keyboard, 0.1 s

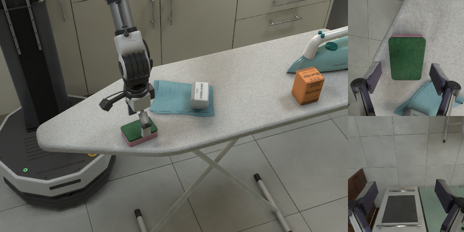R -590 793 732, 0 100 0, 94 0 33, 96. L -103 983 902, 0 100 0, -46 0 89, 83. Camera 1917, 0 73 69, 100 0 0

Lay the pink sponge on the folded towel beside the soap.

L> f9 q1
